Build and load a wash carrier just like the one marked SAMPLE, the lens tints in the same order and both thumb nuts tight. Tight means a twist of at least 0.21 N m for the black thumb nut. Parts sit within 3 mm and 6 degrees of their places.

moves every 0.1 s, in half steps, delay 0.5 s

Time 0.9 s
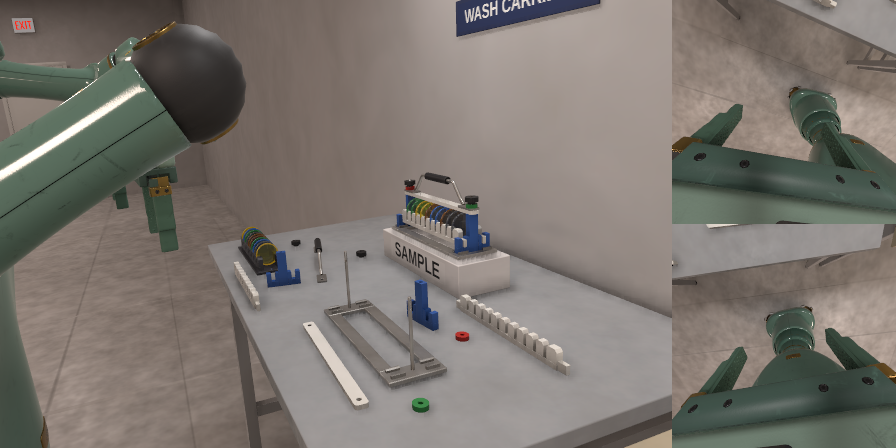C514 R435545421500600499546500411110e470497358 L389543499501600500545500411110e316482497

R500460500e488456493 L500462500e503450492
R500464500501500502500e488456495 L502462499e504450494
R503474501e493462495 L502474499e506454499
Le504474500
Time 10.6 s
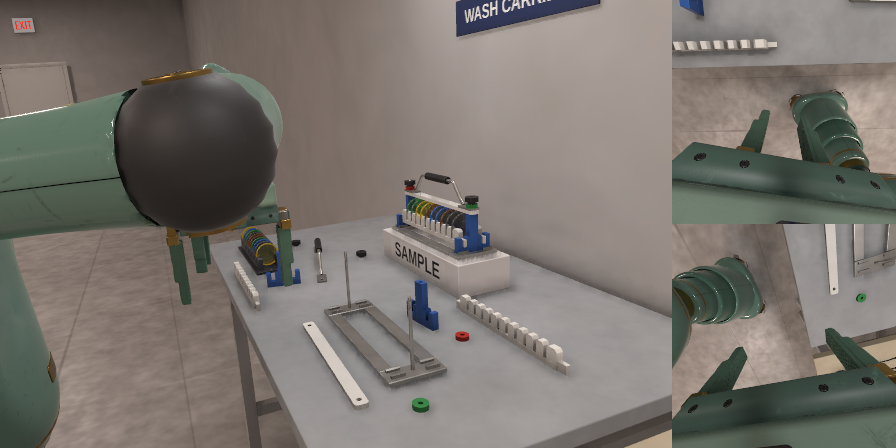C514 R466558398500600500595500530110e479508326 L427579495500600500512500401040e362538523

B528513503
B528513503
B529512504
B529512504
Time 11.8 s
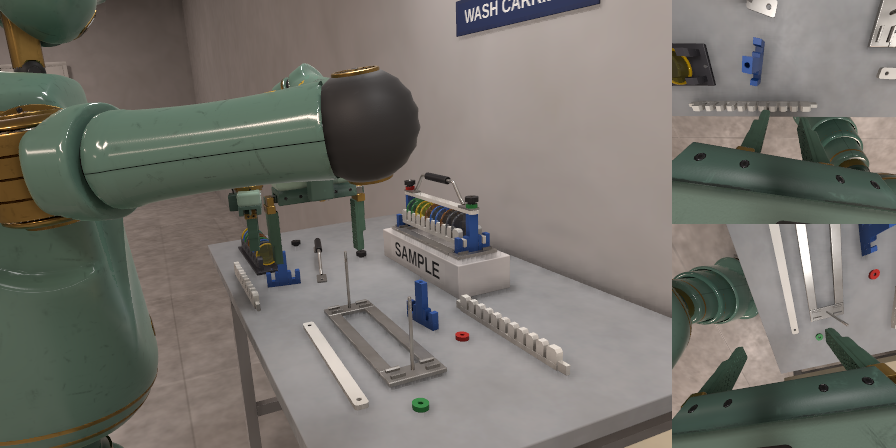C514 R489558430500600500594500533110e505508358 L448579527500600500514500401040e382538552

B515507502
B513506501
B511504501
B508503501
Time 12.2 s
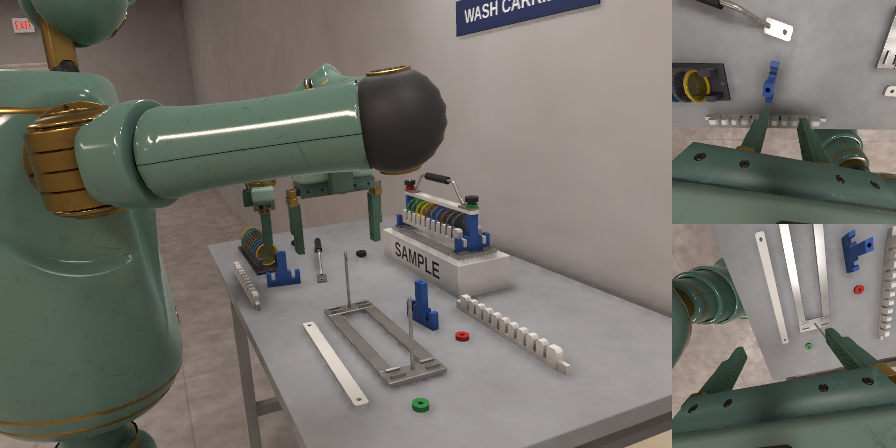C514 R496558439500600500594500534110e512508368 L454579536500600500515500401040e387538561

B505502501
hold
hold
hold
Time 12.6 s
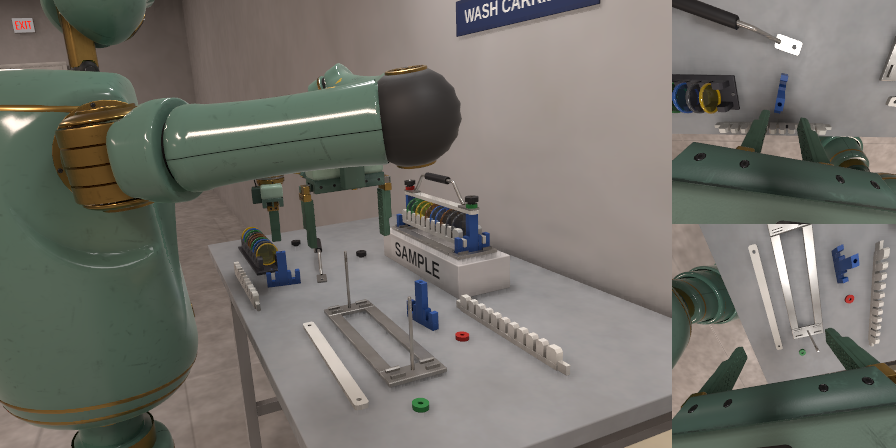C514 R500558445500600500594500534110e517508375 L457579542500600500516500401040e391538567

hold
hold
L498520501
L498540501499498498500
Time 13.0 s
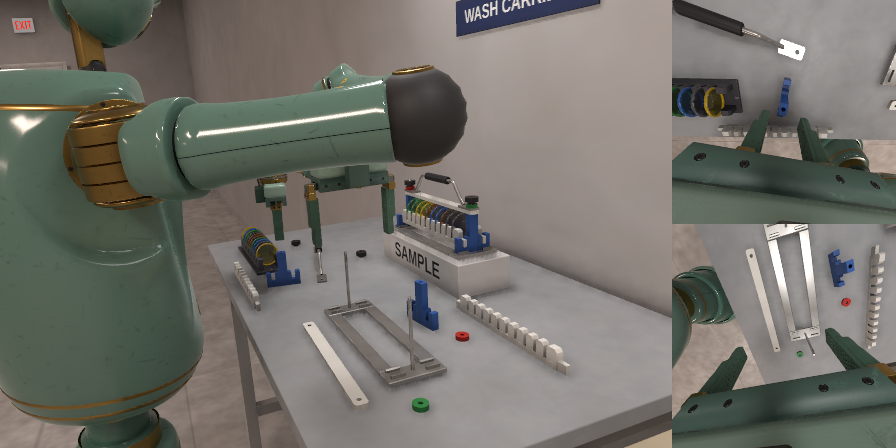C514 R501558447500600500594500534110e519508377 L458579543500600500516500401040e393538569

L500552500
L500552500500498500500
L500546500
L500536500
L498520501
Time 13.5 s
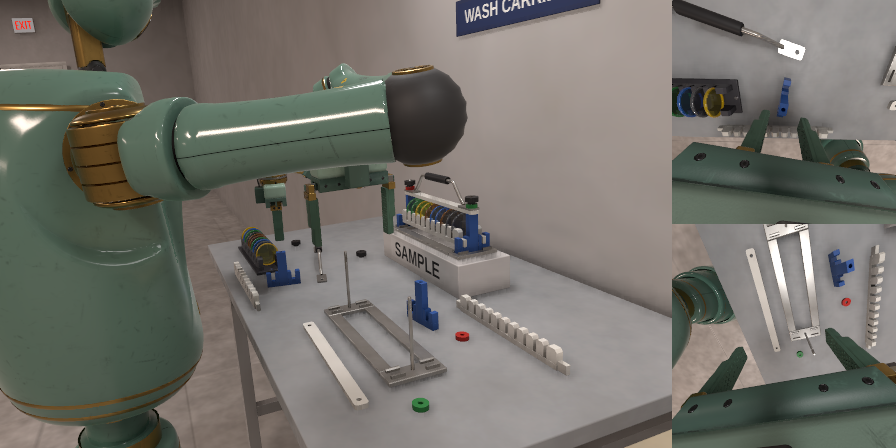C514 R501558447500600500594500534110e519508377 L458581543499600500516500401040e392539569

hold
L500500500
L499500498500500500469
hold
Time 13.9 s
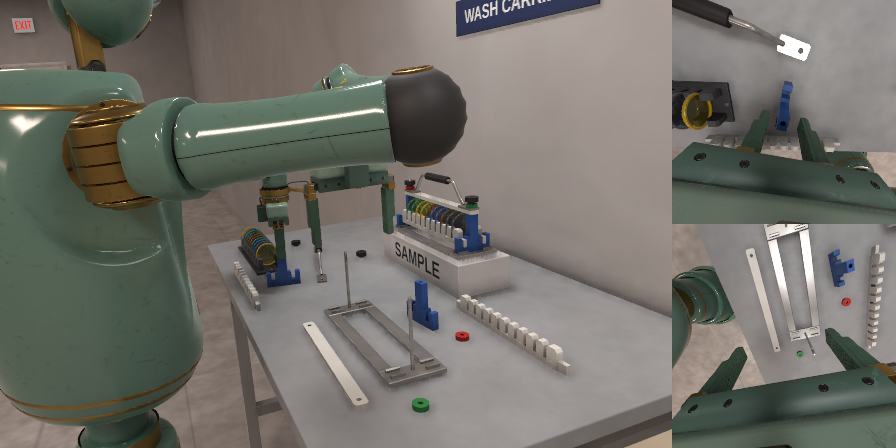C514 R501558447500600500594500534110e518508377 L458592543500600500517500401040e391545567

hold
hold
L500496500
L500478500500500500495
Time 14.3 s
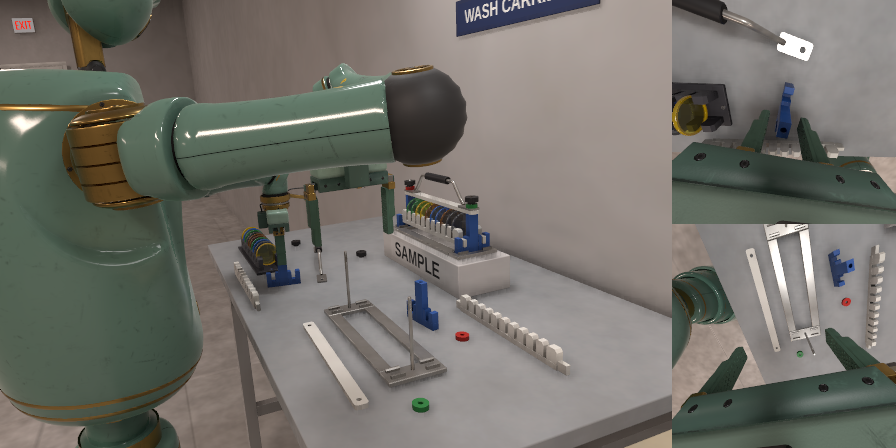C514 R501558447500600500594500534110e518508377 L458595544500600500517500401040e390547566

L500458500
L498452501
L498458501e504482507
L500474500
L500490500500500500500
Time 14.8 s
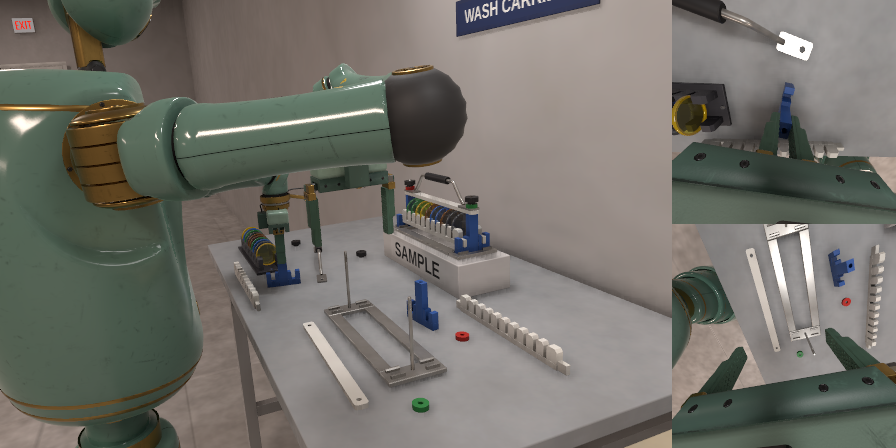C514 R501558447500600500594500534110e518508377 L458595543500600500517500401014e390547566

hold
hold
L511490486500498500500
L524478468500496500500
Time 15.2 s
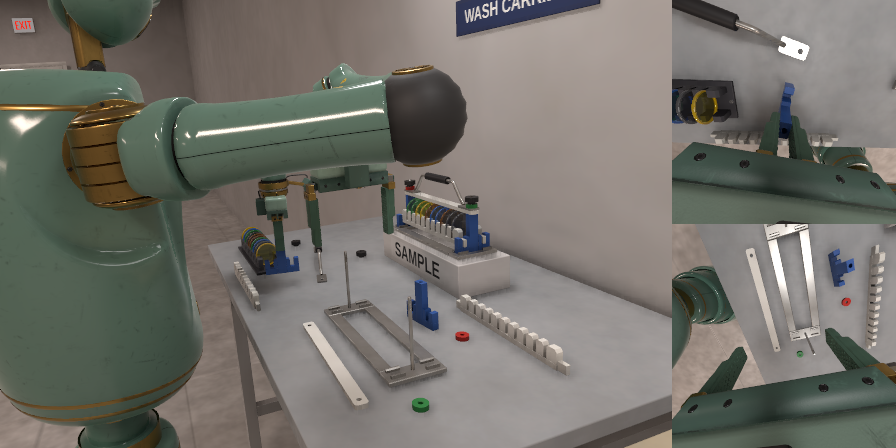C514 R501558447500600500594500534110e518508377 L458586544500600500517500401013e391542568

L541464448500496500500
L553454436500494500500
L560446428500492500500
L562444422500490500500e596464473
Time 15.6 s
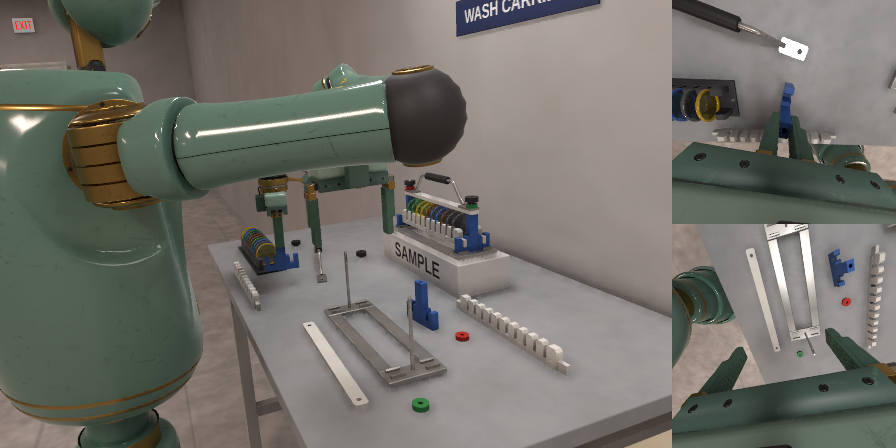C514 R501558447500600500594500534110e518508377 L458585543500600500517500402013e391542568

L563444420499492498500
L565444419499492498500
L565444419500492500500
L565446419500490500500e584454440
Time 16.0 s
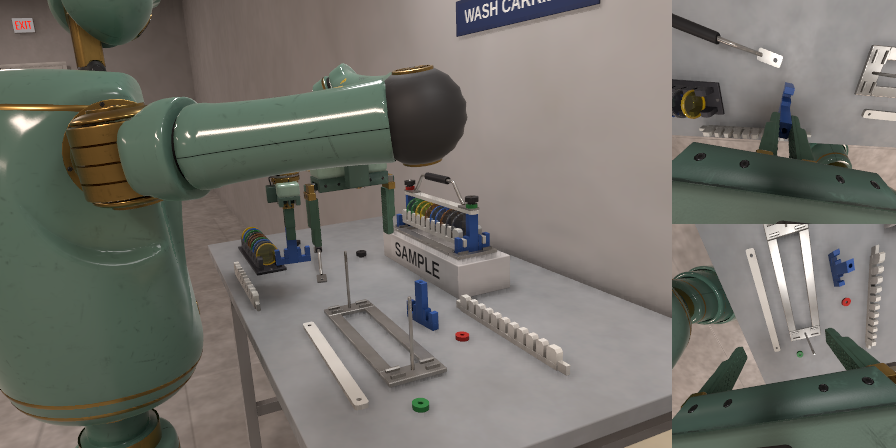C514 R501558447500600500594500534110e518508377 L468577532500600500522500402013e404538567

L562454422499492498500
L556464432499494498500
L541482448499494498500
L526498467
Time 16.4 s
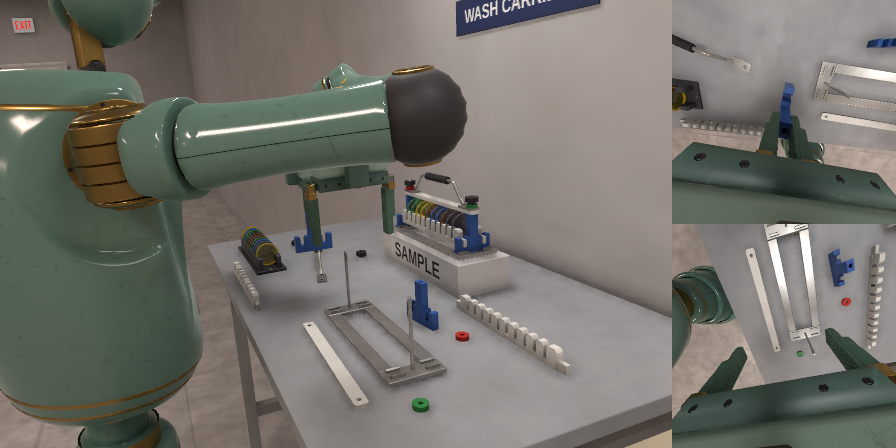C514 R501558447500600500594500534110e519508377 L482565515499600500528500404013e425528559

L513506485499498498500
hold
hold
hold
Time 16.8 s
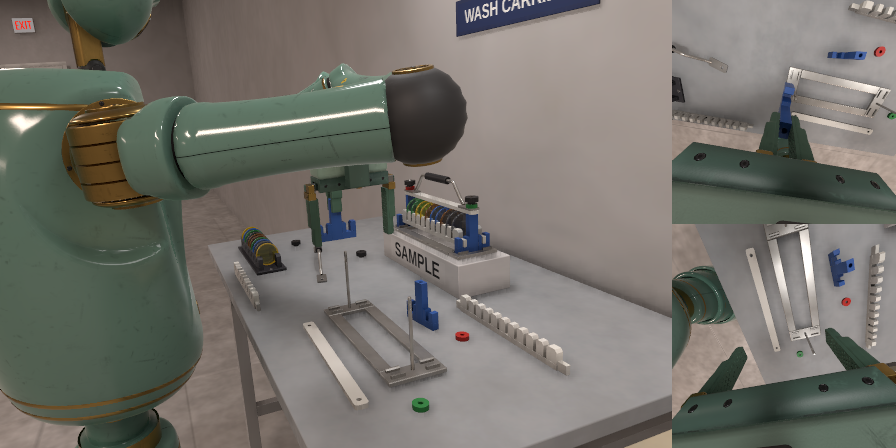C514 R501558447500600500594500534110e518508377 L495556499499600500533500406013e441519546

hold
hold
hold
hold
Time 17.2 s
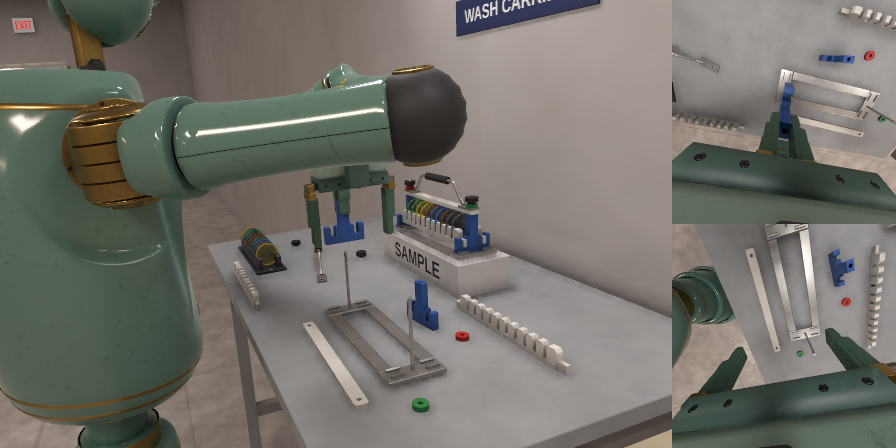C514 R501558447500600500594500534110e518508377 L497557496499600500535500406013e444518542

L498510501
L497522499e496526502
L497524499497500499500
L500520500
L500518500
L499518498
L499512498
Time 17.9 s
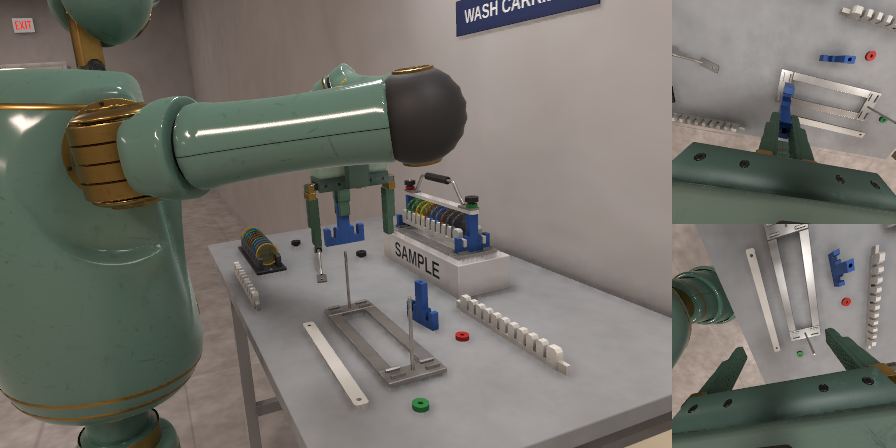C514 R501558447500600500594500534110e518508377 L497558497499600500535500406013e444519542

hold
hold
hold
L497518499
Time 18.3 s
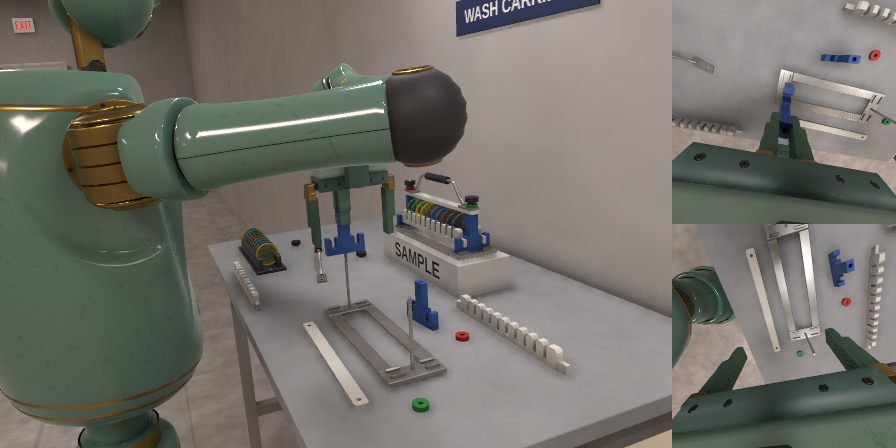C514 R501558447500600500594500534110e519508377 L497563497500600498535499406013e443524543

L498540501
L498558501
L499566498e490556489
L499570498e488560486
L497570499e487556487
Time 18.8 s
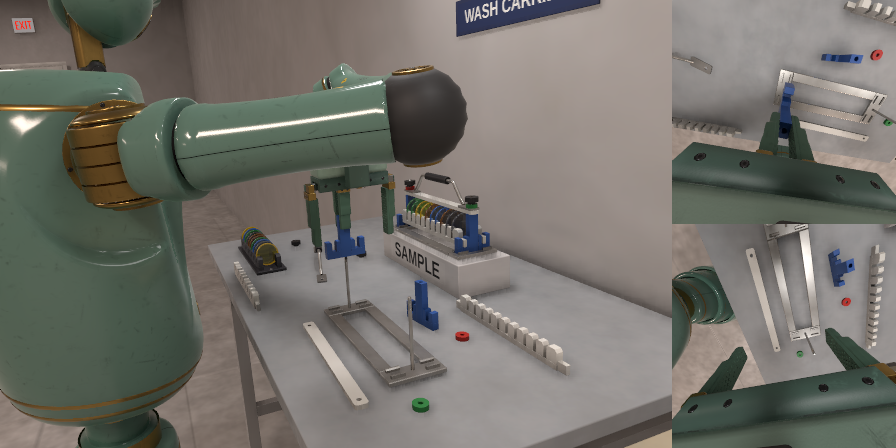C514 R501558447500600500594500534110e519508377 L497564497500600498535499406013e443525542

L497560499e487546491
L500548500e489536492
L500536500e492526493
L499526498
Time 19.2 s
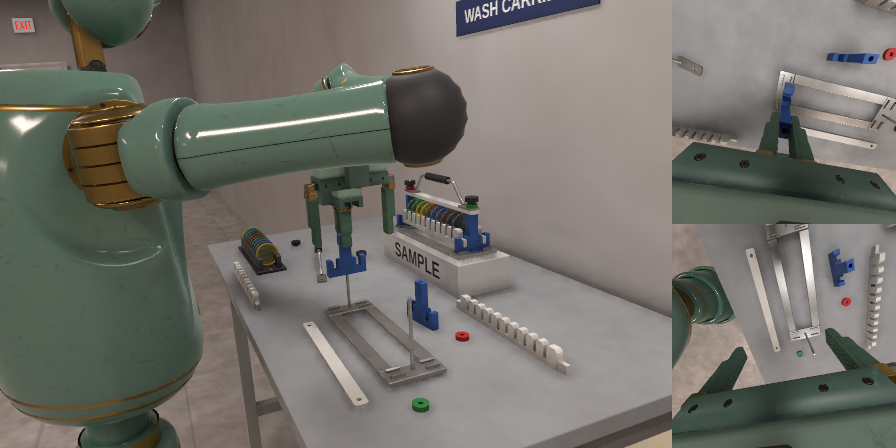C514 R501558447500600500594500534110e519508377 L497576497500600498535499406013e442534541

L497514499
hold
hold
R514510515500498500460 L497502499500500500516
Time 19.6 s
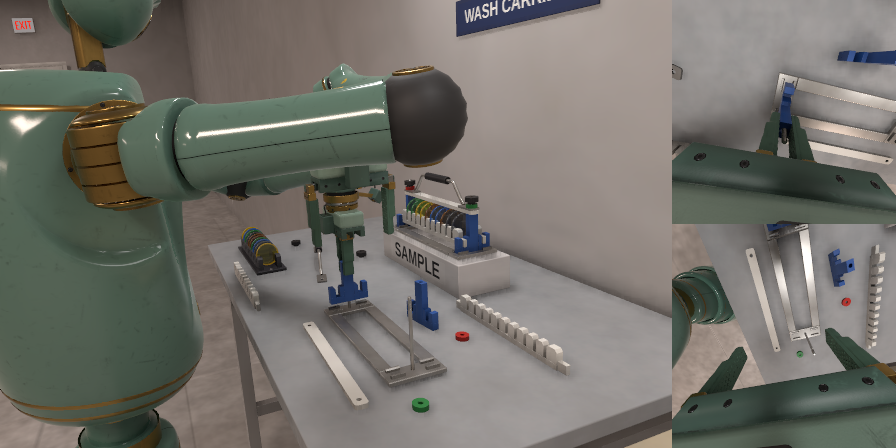C514 R501558447500600500594500534110e519508377 L497589497500600499535499406013e439544539

R529522532500496500460 L497498499
R548536552500492500460 L500480500
R561548566500490500470 L501456502
R571554576502490499500 L501434502
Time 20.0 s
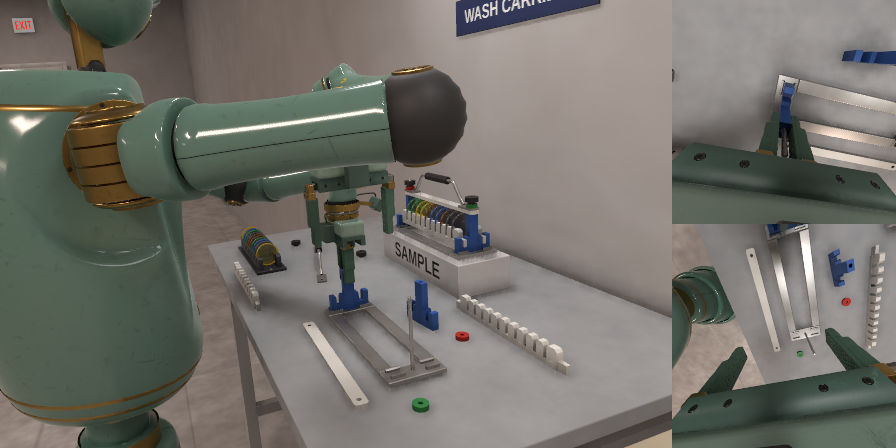C514 R501558447500600500594500534110e519508377 L497592497500600499535499406014e439547538

R575556579501490497500 L500422500
R573556575501488497500 L498428501
R569550571501490497500 L498446501e509464505
R553540557501492497500 L500472500
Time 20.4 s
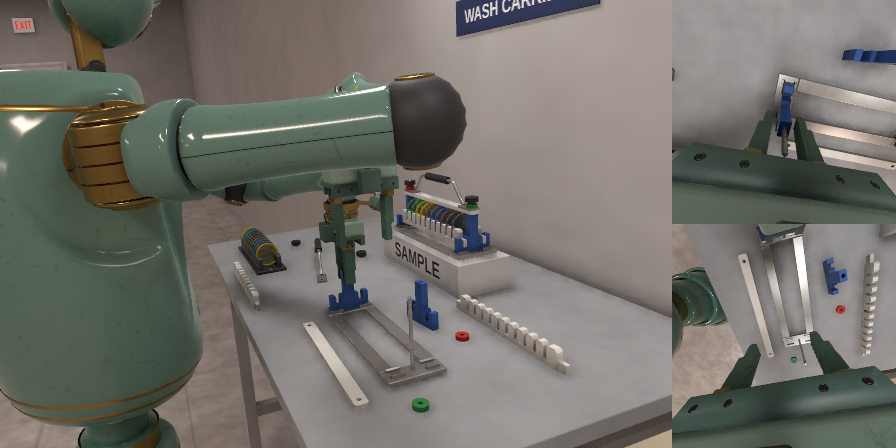C514 R507562453500600500593500537068e519510382 L497591496500600499535499406030e439546539

R536526540504494498500 L499490498
R519514520
hold
R500498500
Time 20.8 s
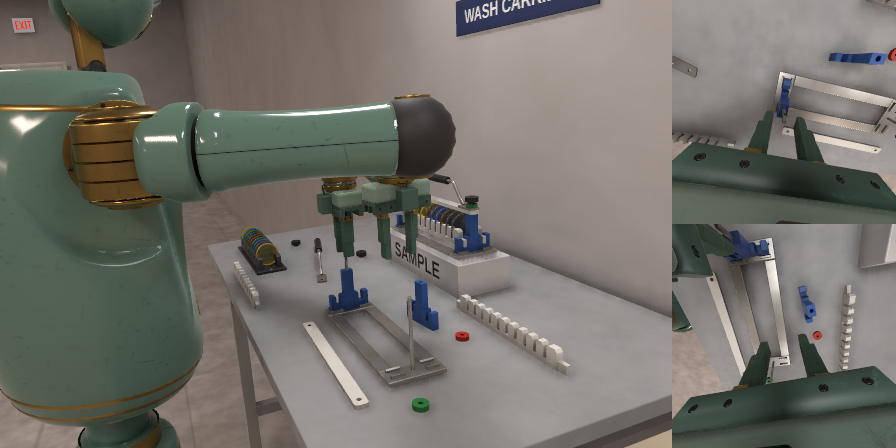C514 R522574470499600499589501545040e520515398 L497576497500600499535499406030e442535542

hold
hold
hold
R499518498497500499500
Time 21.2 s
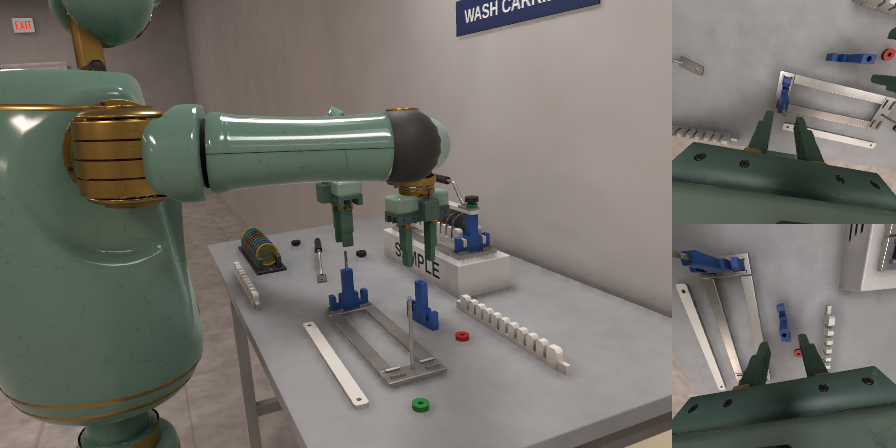C514 R530581479499600500587501549040e518518408 L497573497500600498535499406030e442532542

R498540496
R499552498
R499550498
R499544498
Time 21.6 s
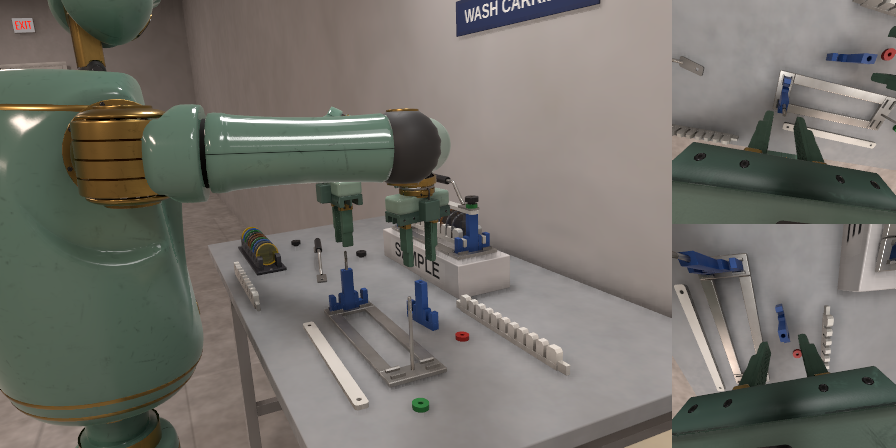C514 R531581479500600500587500549040e518518408 L497573497500600499535499406030e442532542

R499536498
R500520500
hold
R498500501
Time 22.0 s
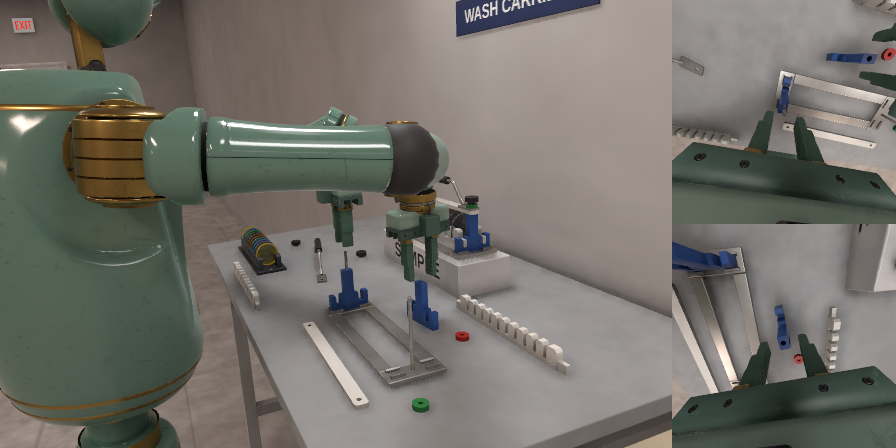C514 R531589478500600499587501549040e517522408 L497573497500600498535499406030e442533542

R498500501500500500469
hold
hold
hold
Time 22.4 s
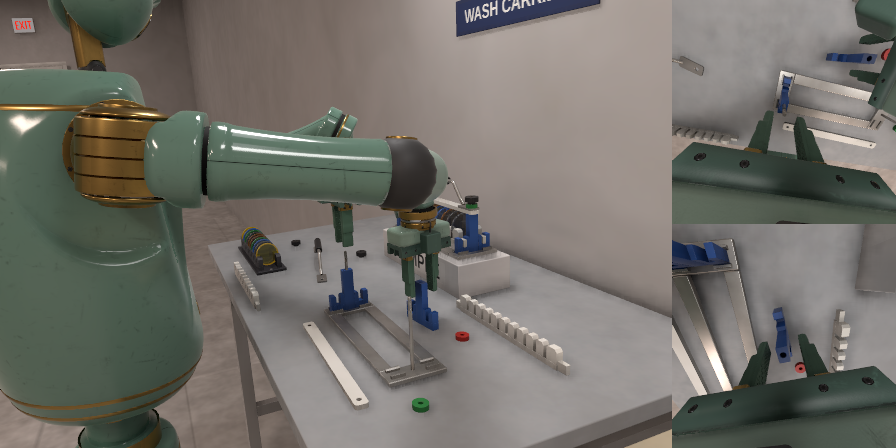C514 R530596478500600499587501549040e517527409 L497573497500600499535499406030e442533542

R499494498
R499476498
R500458500
R497452499
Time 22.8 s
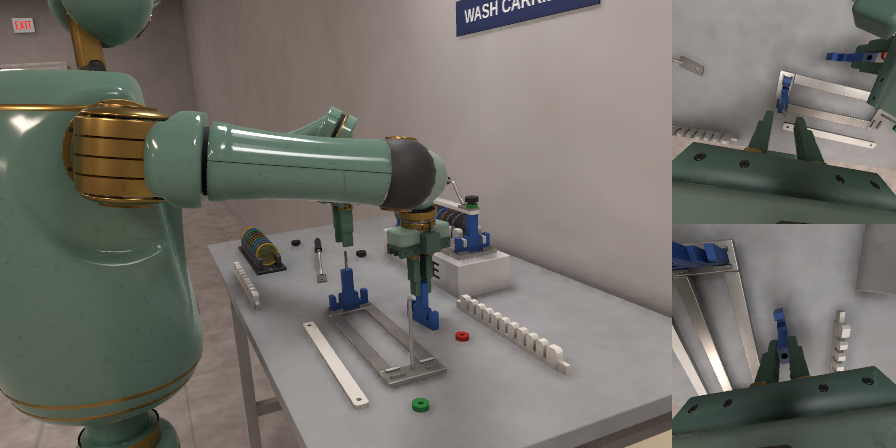C514 R530596478500600499587501549013e516527409 L497573497500600499535499406030e442532542

R497456499
R499474498
R500490500
hold
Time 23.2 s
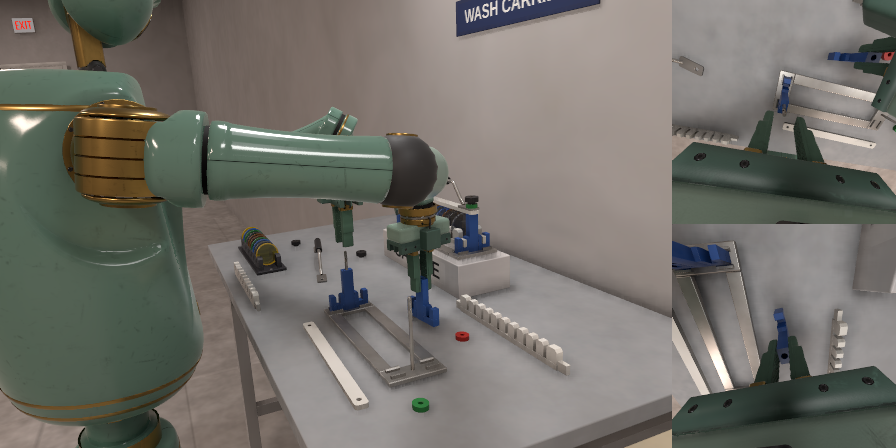C514 R531593478500600499587500549014e517526409 L497573497500600498535499406030e442533542

hold
R496488487500488500500
R491478469500472500500
R489464450500456500500
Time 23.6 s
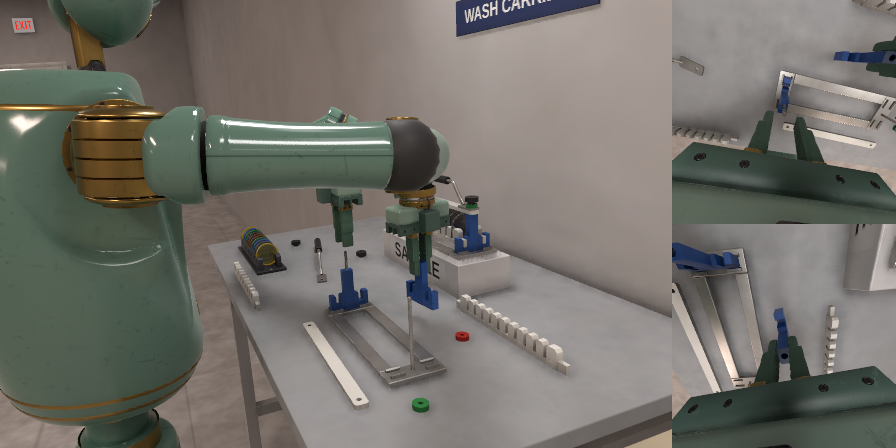C514 R530586478500600499587500549014e518521408 L497573497500600499535499406030e442532542

R484454436500446500500
R482448428500438500500
R481448427498434501500
R481446425498432501500
R482446424498432501500
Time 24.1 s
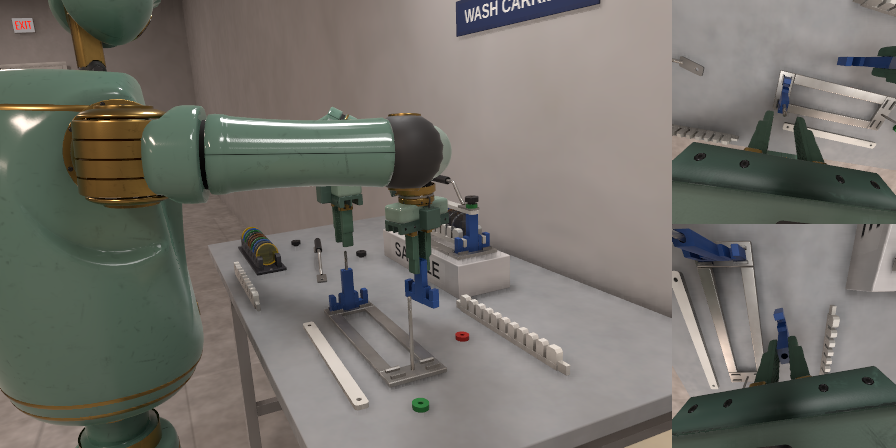C514 R530584476500600499584500554014e518519405 L497573497500600498535499406030e442533542

R481446422498432501500
R480448423498432501500
R481454425500434500500
R482462428500440500500
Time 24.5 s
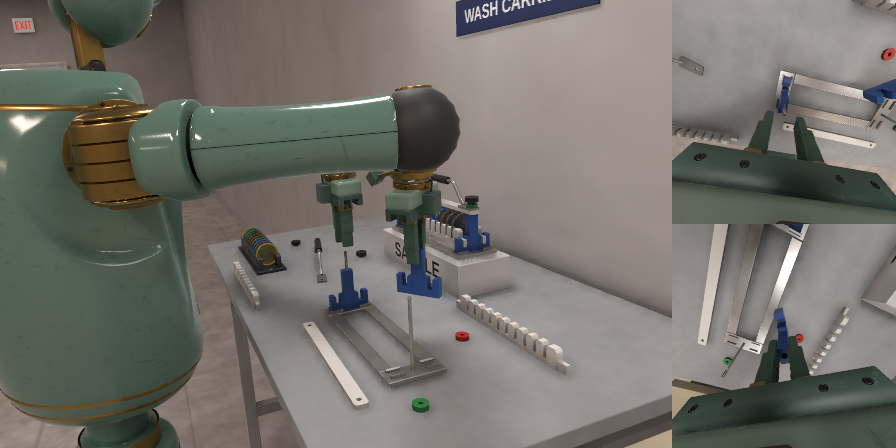C514 R527574461501600500550500587014e520511389 L497573497500600498535499406030e442533542

R486480444498454501500
R490496462498468501500
R496502482498482501500
hold
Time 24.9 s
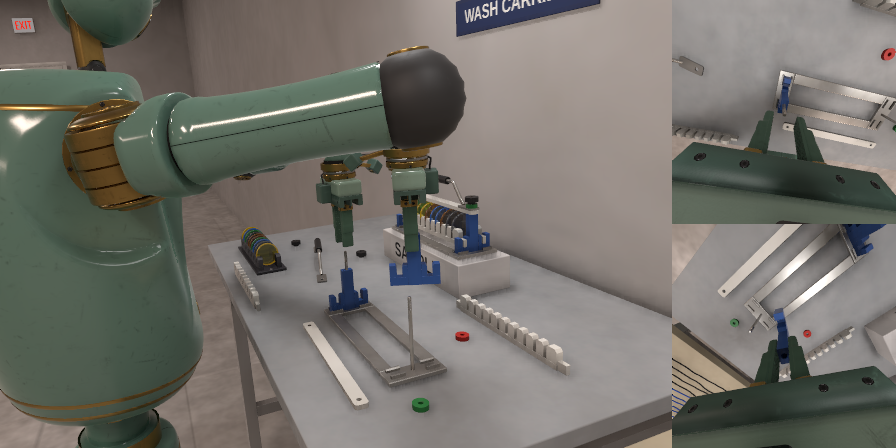C514 R523562445501600500502500600014e517503372 L497573497500600498535499406030e442533542

R497498499
hold
R499500498
R499510498
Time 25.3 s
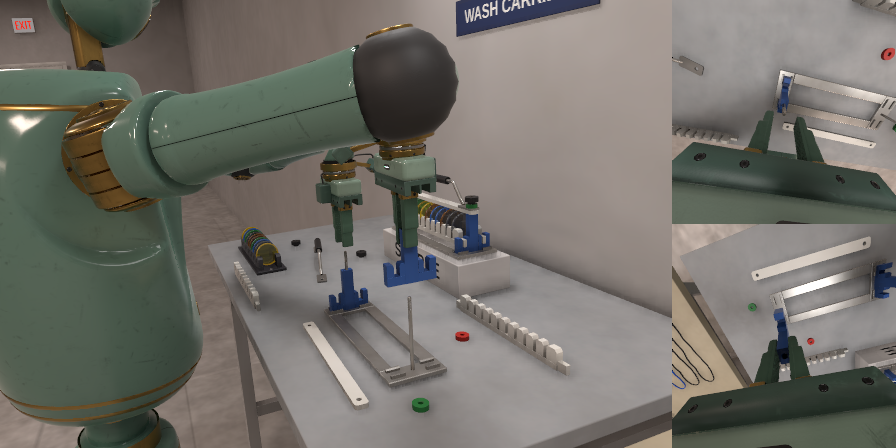C514 R520558433501600500467500594014e513501360 L497573497500600498535499406030e442533542

R496520497
R496522497
R497520499
R500518500
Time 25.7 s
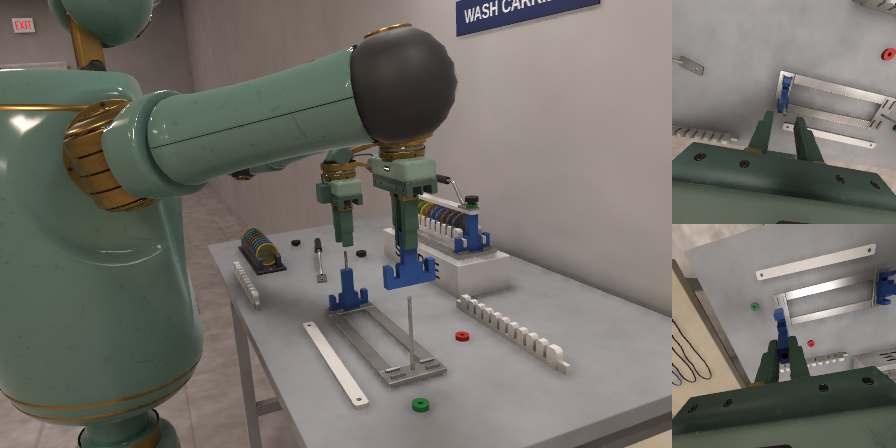C514 R520558432500600500465500594014e512501360 L497573497500600498535499406030e442533542

R500518500
R500512500500500500500
hold
hold
